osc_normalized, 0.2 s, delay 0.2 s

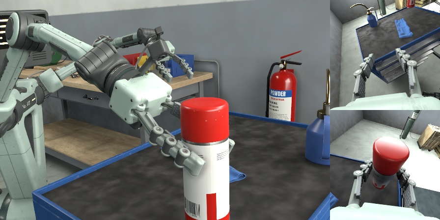R 642 -765 146, 65 -60 -47, -68 -74 0, 64. L 656 -122 141, 38 -78 -50, -90 -44 0, 65. Camera 576 -1196 331, 3 96 -27, 100 -4 -6

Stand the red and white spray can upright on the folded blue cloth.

[0.010, 0.175, 0.021, -0.001, -0.002, 0.036, 0.21, 0.000, 0.000, 0.000, 0.000, 0.000, 0.000, -0.12]
